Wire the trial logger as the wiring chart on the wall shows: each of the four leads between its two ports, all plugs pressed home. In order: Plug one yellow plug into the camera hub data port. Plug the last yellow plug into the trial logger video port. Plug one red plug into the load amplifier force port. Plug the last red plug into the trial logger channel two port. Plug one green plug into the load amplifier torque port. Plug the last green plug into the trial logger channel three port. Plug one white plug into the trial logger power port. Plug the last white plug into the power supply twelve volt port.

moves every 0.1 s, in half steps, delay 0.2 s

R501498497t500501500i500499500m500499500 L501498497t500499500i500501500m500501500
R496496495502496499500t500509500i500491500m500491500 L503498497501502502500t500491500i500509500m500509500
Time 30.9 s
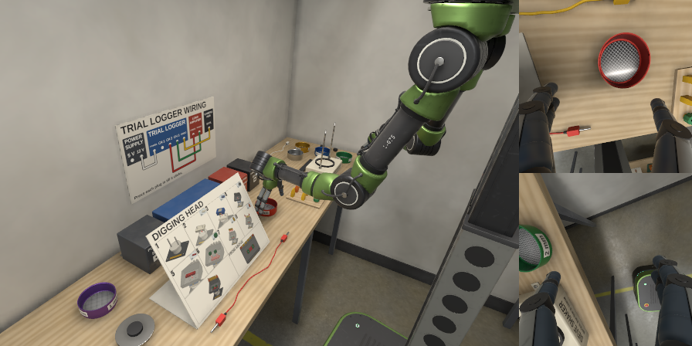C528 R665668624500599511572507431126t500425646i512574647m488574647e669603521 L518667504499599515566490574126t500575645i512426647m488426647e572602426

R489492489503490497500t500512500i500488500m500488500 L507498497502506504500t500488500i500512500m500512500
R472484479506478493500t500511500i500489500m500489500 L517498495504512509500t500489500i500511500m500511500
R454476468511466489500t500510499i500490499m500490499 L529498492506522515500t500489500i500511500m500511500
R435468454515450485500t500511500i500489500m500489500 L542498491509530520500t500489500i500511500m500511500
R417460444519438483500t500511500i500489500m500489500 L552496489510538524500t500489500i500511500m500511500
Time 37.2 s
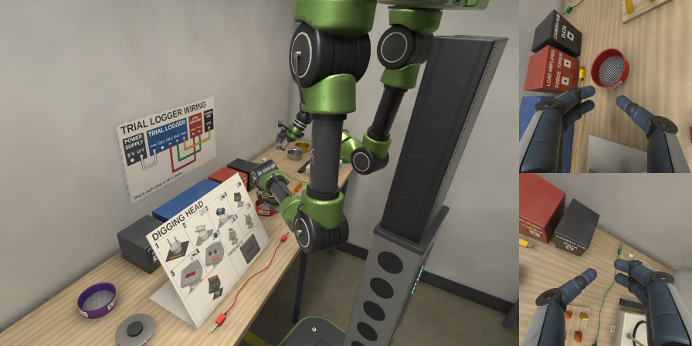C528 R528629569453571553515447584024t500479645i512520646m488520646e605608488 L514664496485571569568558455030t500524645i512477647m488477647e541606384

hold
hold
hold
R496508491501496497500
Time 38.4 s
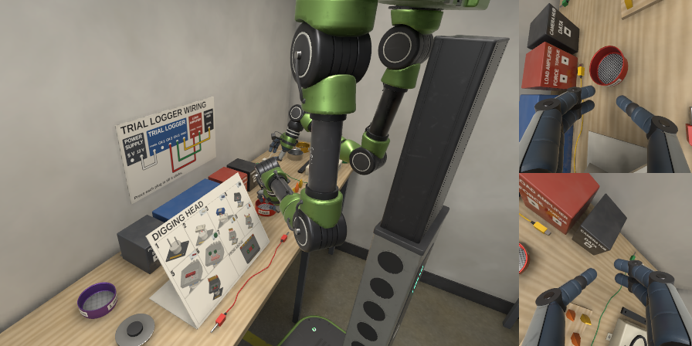C528 R519643558454578543481444581024t500479645i512520646m488520646e601607489 L515664496482575563569556453030t500524645i512477647m488477647e539607387

R414610409503432452500 L504498500484494504500
R411600419499436453500 L503498501484494504500
R412586432498442456500 L503498501487494504500
R423566449497454463500 L502500499488494504500
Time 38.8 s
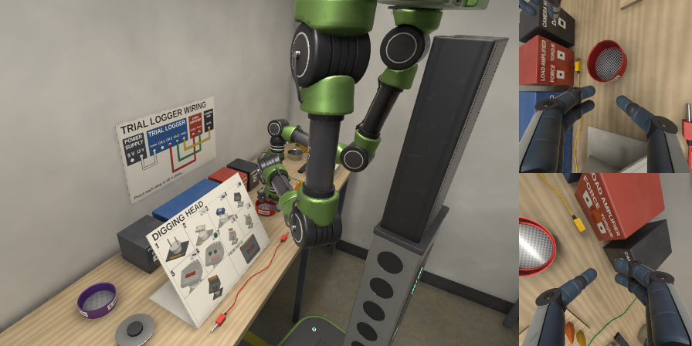C528 R507661544461587530441452565024t500479645i512520646m488520646e589605494 L515664496479580556569553451030t500524645i512477647m488477647e538607390

R439546463497466472500 L502498499490496503500
R459530476497476481500
R474516484
R488508490499492494500 L504498498498498501500
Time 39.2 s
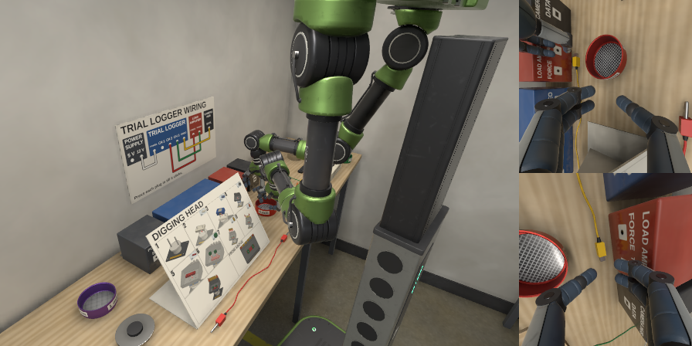C528 R495671536473594521420466549024t500479645i512520646m488520646e573599498 L515664496476583551570551450030t500524645i512477647m488477647e537608392

hold
hold
hold
Rm500501500
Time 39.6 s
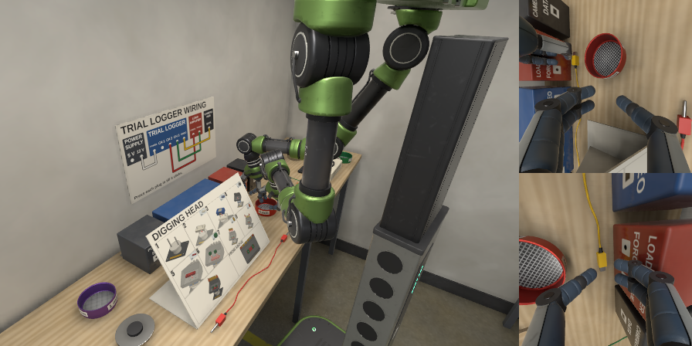C528 R493673534475595519416469545024t500479645i512520646m488520646e570598498 L515664495476583549570550449030t500524645i512477647m488477647e537608393

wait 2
R500514500501502502500
R498528501m500502500
R496544502502504504500i500501500m500502501
R495548503503504505500m500502501
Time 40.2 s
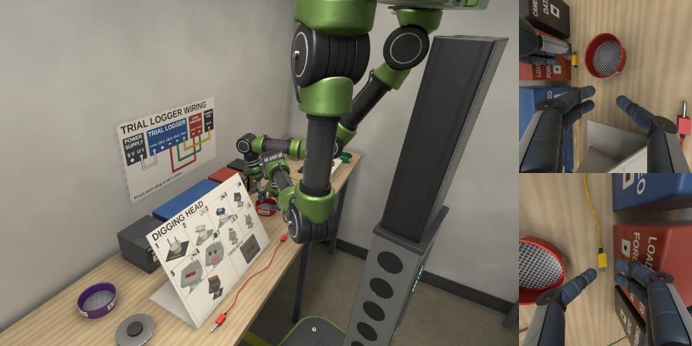C528 R493674534475595519416469545024t500479645i512520646m488519646e570598498 L515664495475583549570550450030t500524645i512477647m488477647e537608393

R494550505502504504500
R494544505
R494534505m500502500
R494526505i500502501
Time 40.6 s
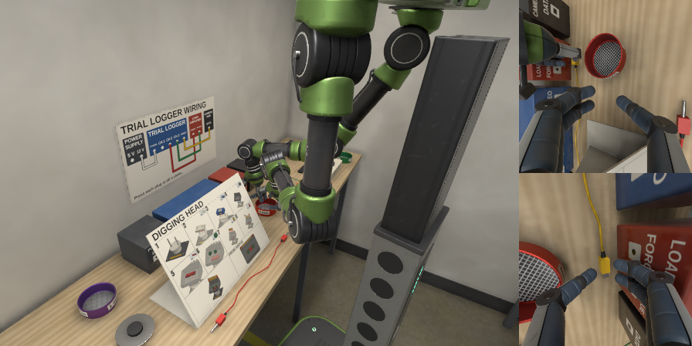C528 R493681534473594521418466546024t500479645i512519646m488520647e569597499 L515664495475583549570551450030t500524645i512477647m488477647e537608393

Ri500503501
R494516505t500498501i500504501
Rt500497501
Rm500504500
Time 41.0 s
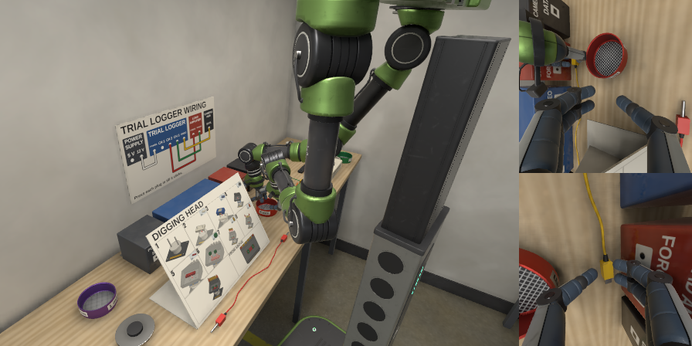C528 R493684535472594522418465546022t500480645i512519647m488519647e568597499 L515663495475583549570551450030t500524645i512477647m488477647e537608393

Rt500498500i500504500
Ri500505500
R493504504m500505501
hold
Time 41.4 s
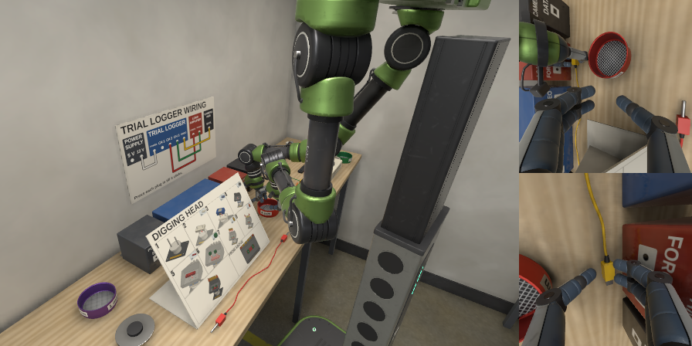C528 R493685535472594522419465546024t500478646i512519647m488519646e568597499 L515664495475583549570551450030t500524645i512477647m488477647e537608393

Ri500505501
R493506504
R493508504t500503501i500499501m500498501
Rt500504500i500496500m500496500
Rt500504500i500495500m500495500
Rt500505500i500501500m500500499
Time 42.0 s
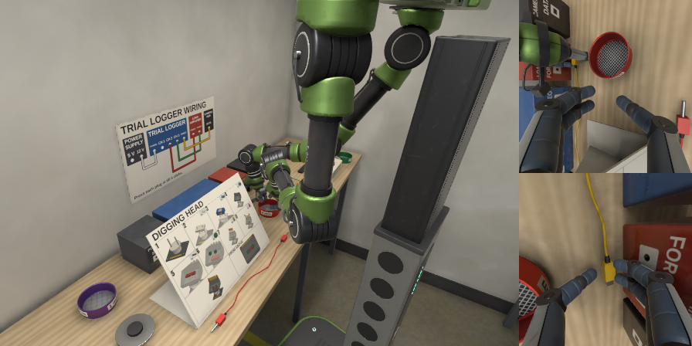C528 R492685535472594522419465546019t500482645i512518647m488518647e568597499 L515663495475583549570551450030t500524645i512477647m488477647e537608393

Rm500501500
Rt500504500
Rt500505500
Ri500502500
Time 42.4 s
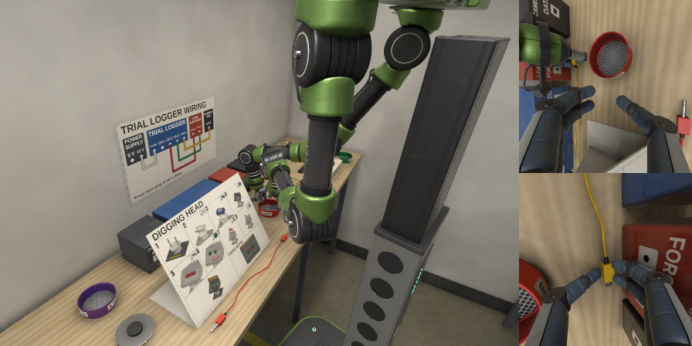C528 R492685535471593522419464546014t500486645i512517647m488517647e568597499 L515664495475583549570551450030t500524645i512477647m488477647e537608393

Rt500505500
Rt500502500
Rt500505498i500495499m500495499
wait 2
Ri500496499
hold
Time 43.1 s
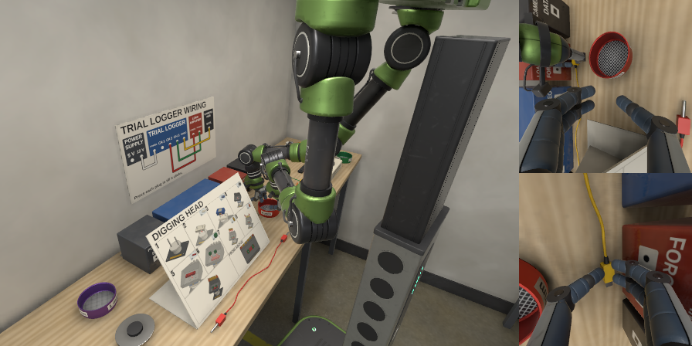C528 R492685535471593522419464546009t500490645i512516646m488516647e568597499 L515664495475583549570551450030t500524645i512477647m488477647e537608393

Ri500497499
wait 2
R499506507
R503504510
R509504518
R514504524
R519504533
R523504538
R528504542
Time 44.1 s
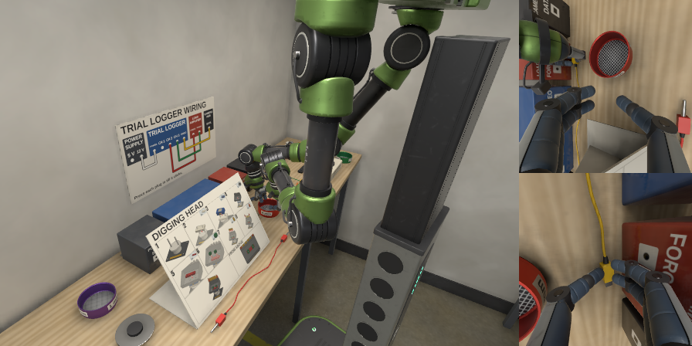C528 R493685536472593522418464545009t500490645i512516646m488516647e569597500 L515664495475583549570551450030t500524645i512477647m488477647e537608393

R532502542
R537502544
R542502544
R548502543 L502500499
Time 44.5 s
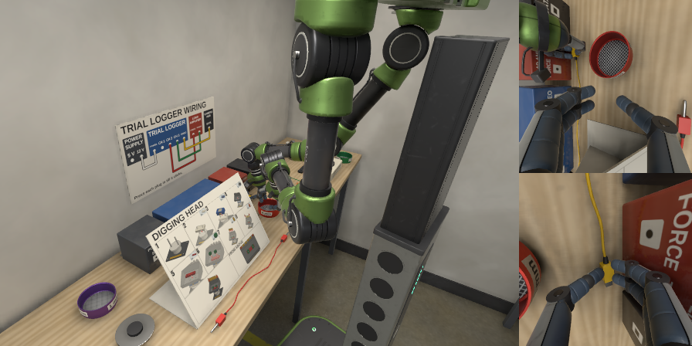C528 R497685542472594522418465546009t500490645i512516646m488516647e571597502 L515664495475583549570550450030t500524645i512477647m488477647e537608393

R552504541
R554502540
R554504540
R550504538
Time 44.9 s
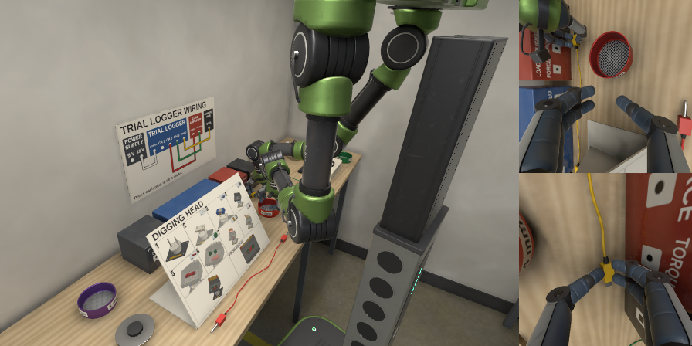C528 R503685549473594521418466546009t500490645i512517646m488517647e574599503 L515664496475583549570550450030t500524645i512477647m488477647e537608393

R546504533
R538502526
R530502521t500503499i500497499m500497499
R522504513t500501500i500499500m500499500
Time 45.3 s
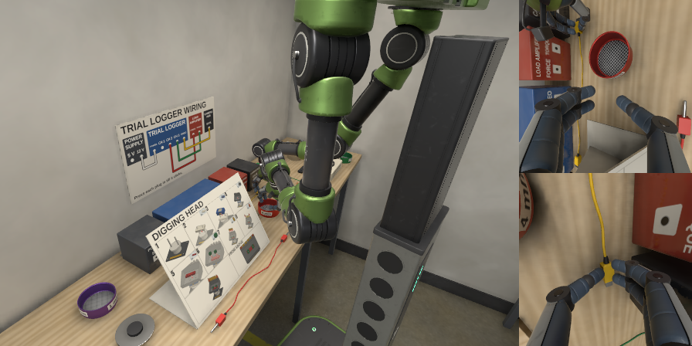C528 R509685554473594521418466546009t500490645i512517646m488517647e578600504 L515664495475583549570550450030t500524645i512477647m488477647e537608393

Rt500499500i500501500m500501500
Rt500498500i500502500m500502500
Rt500496500i500504500m500503500
Rt500495500i500505500m500504500
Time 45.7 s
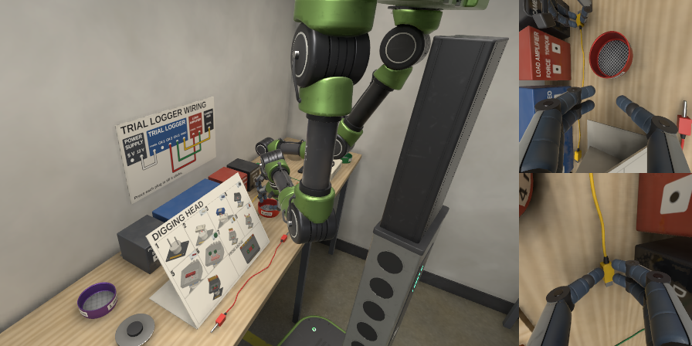C528 R512685556473594521418466546011t500489646i512518646m488518647e579600504 L515664495475583549570550450030t500524645i512477647m488477647e537608393

R504502500t500488500i500509500m500509500
Ri500509500m500509500
Rt500489500i500505500m500506499
Rt500490501i500498500m500499500
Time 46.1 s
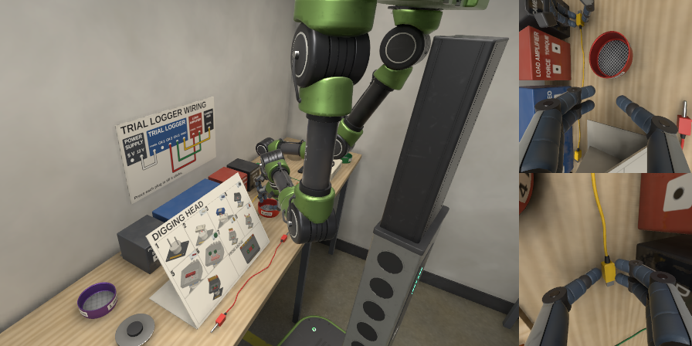C528 R512686557473594521418466547023t500484645i512524646m488524647e579600504 L515664496475583549570550450030t500524645i512477647m488477647e537608393

Rt500491501i500495500m500496500
R503498496499500498500t500491502
R503496496499500494500
R501488497497502490500t500492502
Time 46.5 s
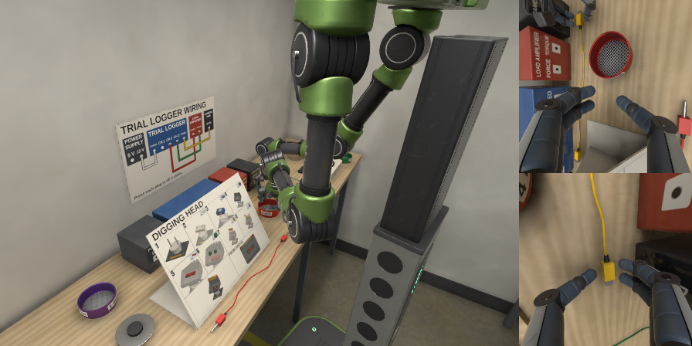C528 R512685557473594521418466547030t500478644i512524646m488525647e579600504 L515664495475583549570550450030t500524645i512477647m488477647e537608393

R500482496496502484500
R498476496496502482500
R496472497497502481500t500502500
R498474496496502484500t500505499
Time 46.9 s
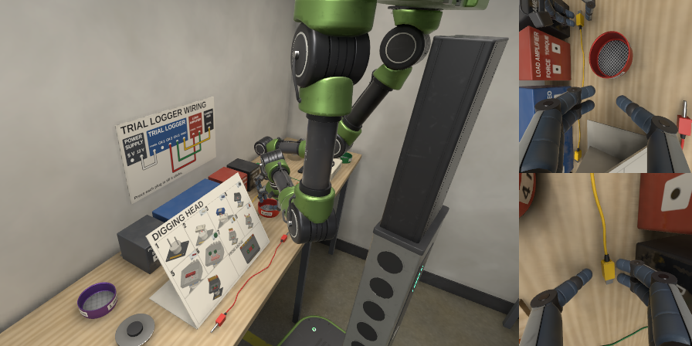C528 R512684556478596520417471548036t500470646i512523646m488523647e576599506 L515664496475583549570550450030t500524645i512477647m488477647e537608393

R498480496498500487500
R499486498498500492500
Rt500502500
hold
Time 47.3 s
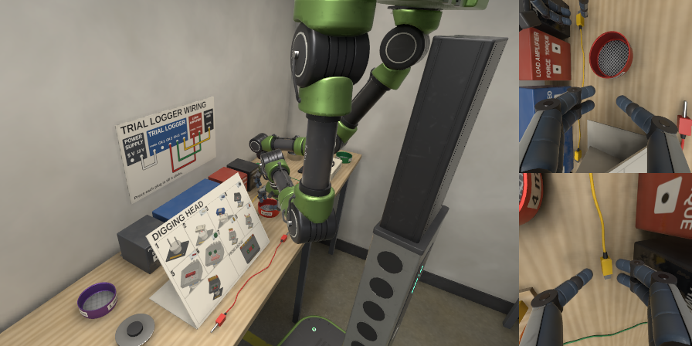C528 R512680556486597519415479548032t500474645i512523646m488523647e572597507 L515664496475583549570550450030t500524645i512477647m488477647e537608393

hold
hold
R498506501
R496514502
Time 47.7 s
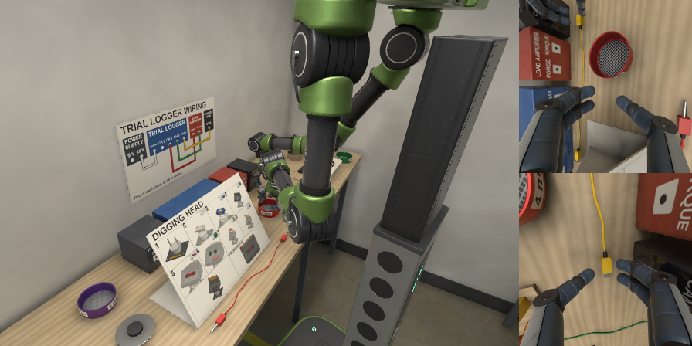C528 R512680556488598519415480548030t500476645i512523646m488523647e572596507 L515664496475583549570550450030t500524645i512477647m488477647e537608393

R495522503
R496526502
R498526501
R498522501
